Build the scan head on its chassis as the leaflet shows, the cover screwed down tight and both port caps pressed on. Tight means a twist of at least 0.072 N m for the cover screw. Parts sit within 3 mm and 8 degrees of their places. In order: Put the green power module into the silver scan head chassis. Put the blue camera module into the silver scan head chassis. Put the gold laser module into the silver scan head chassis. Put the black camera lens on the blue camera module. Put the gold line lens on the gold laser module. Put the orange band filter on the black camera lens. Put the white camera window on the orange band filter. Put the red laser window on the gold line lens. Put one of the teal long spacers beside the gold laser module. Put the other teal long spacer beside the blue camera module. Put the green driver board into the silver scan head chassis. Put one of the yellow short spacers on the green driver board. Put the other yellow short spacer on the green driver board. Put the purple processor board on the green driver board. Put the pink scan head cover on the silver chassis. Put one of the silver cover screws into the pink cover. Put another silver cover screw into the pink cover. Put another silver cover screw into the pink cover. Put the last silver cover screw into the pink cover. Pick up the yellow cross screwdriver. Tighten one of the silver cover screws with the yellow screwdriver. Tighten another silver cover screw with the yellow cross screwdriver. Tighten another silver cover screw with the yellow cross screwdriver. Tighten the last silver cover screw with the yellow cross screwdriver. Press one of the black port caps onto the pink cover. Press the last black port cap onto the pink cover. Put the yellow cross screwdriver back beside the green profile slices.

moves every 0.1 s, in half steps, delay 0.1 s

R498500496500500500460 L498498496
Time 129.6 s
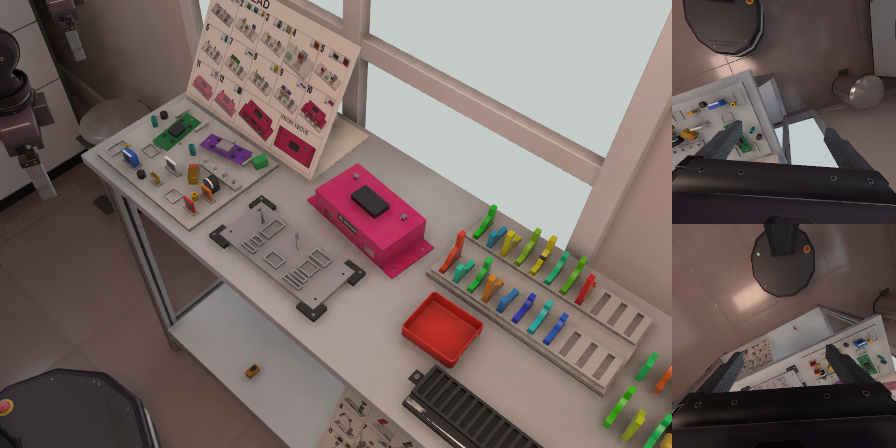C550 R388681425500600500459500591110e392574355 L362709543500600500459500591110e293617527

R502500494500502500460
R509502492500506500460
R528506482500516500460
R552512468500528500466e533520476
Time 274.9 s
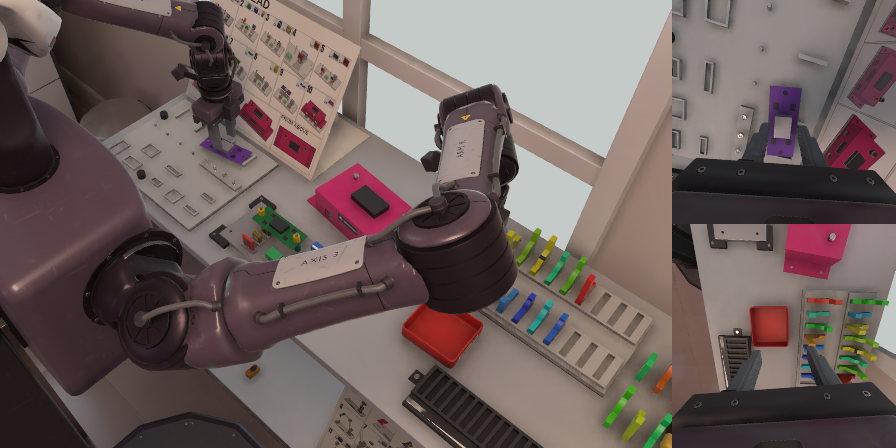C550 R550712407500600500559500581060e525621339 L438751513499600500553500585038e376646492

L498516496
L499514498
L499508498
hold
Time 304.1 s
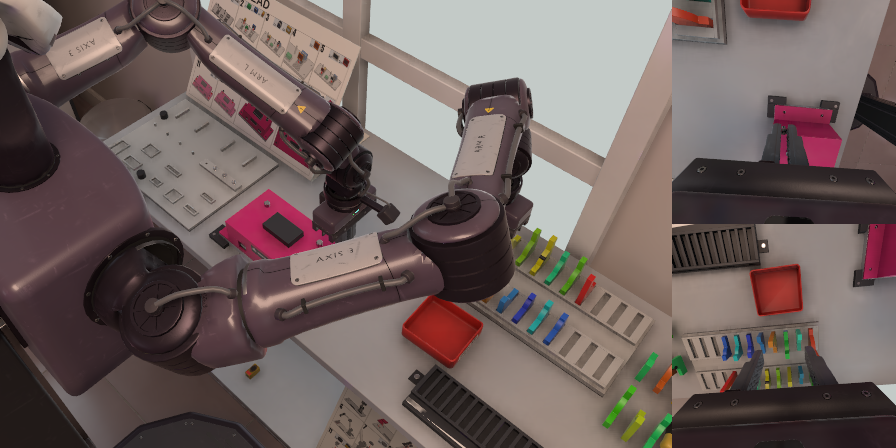C550 R558717416500600500427500568055e528631350 L502738430500600500432500427008e439633453

L497562499e510568502
L497546499
L496526500
L496510500
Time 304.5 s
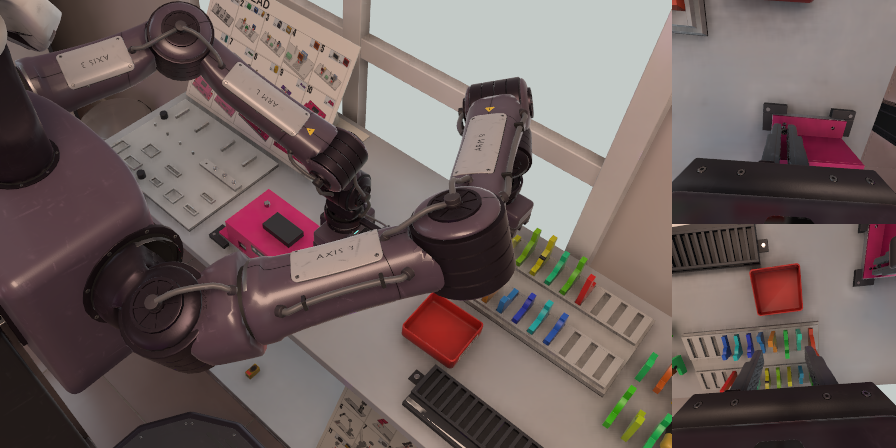C550 R558717416500600500427500568055e528630350 L502751430500600500432500427008e441646454

hold
hold
hold
hold
hold
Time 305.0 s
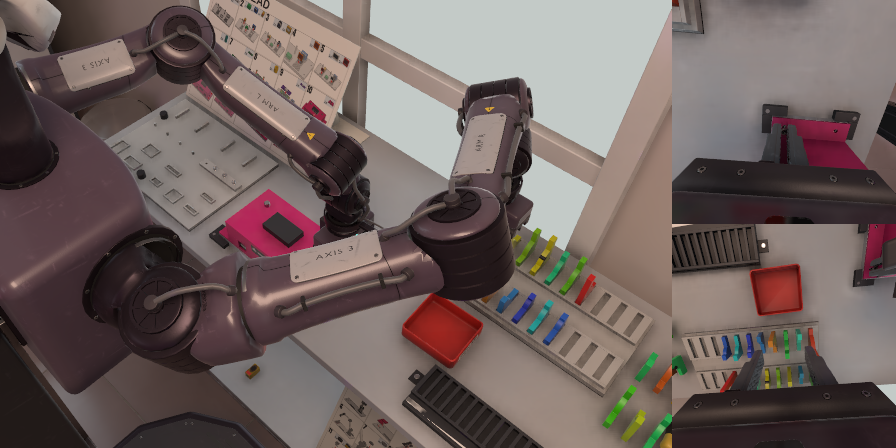C550 R558717416500600500427500568055e528630350 L502753430500600500432500427008e441646454

L496498500
hold
hold
L496498500
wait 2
L496496500
L496494500
L497498499
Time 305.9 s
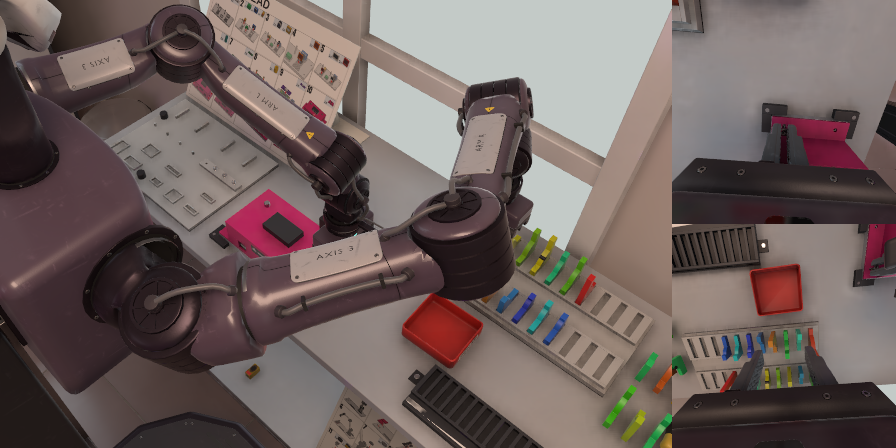C550 R558717416500600500427500568055e528630350 L502753430500600500432500427008e441646454

L497504499
L496508497
L496508500e501518497
Re499504507 L496510500e500522500
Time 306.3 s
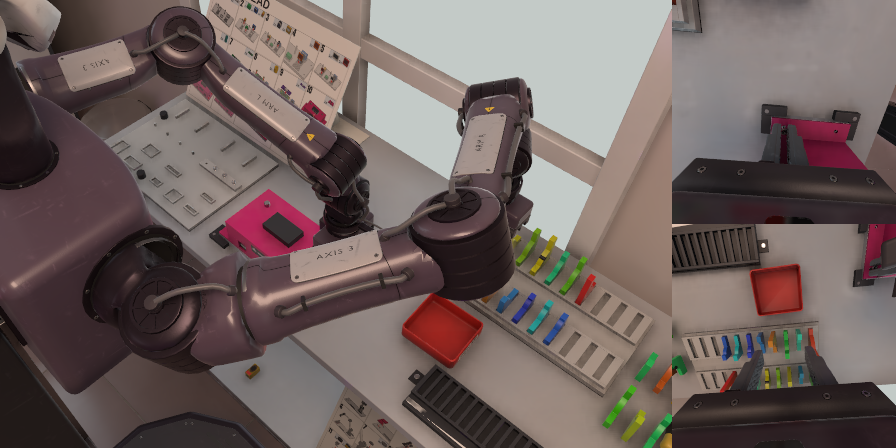C550 R558717416500600500427500568055e528630350 L502754430500600500432500427008e441647454

L496510500e502520499
Le501514497
hold
hold
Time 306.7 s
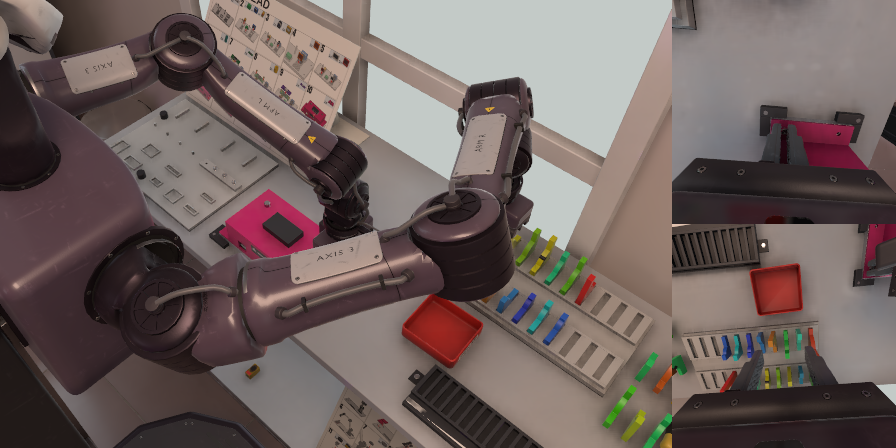C550 R558717416500600500427500568055e528631350 L502756430500600500432500427008e440650454

hold
L497496499500500500510
L497498499500500500507
hold
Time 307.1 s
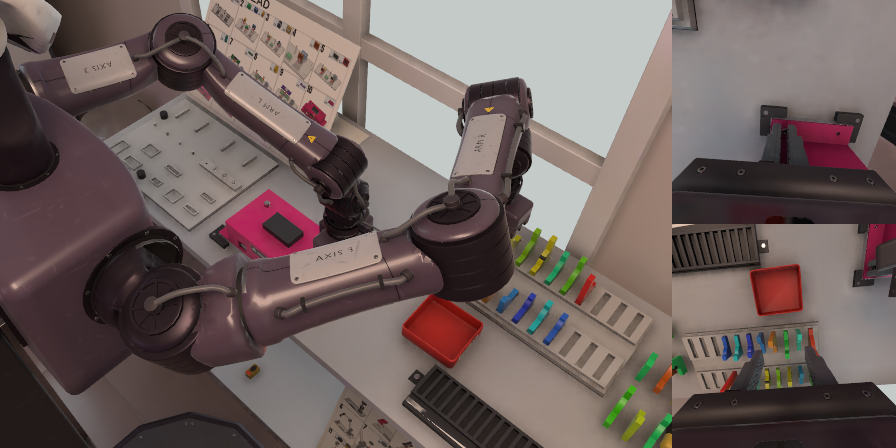C550 R558717416500600500427500568055e528631350 L502755430500600500432500427008e440650454

hold
L496500500
hold
hold
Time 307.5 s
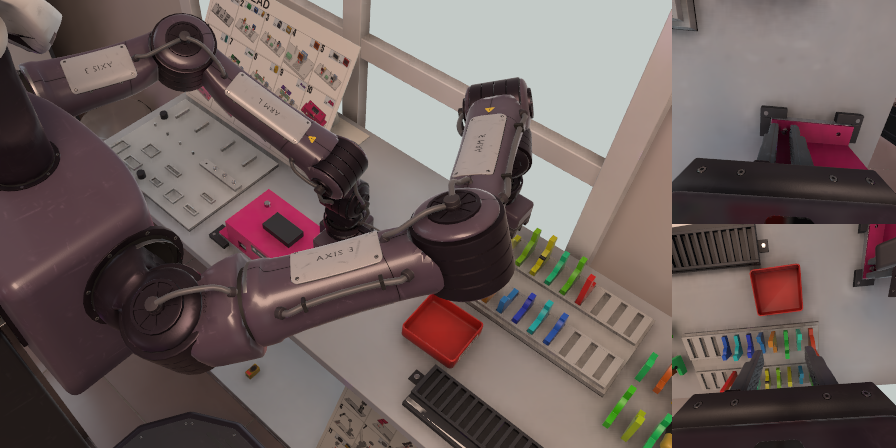C550 R558717416500600500427500568055e528631350 L502755430500600500432500427015e440650454

hold
L497484499
L497466499
L497442499
L496424500
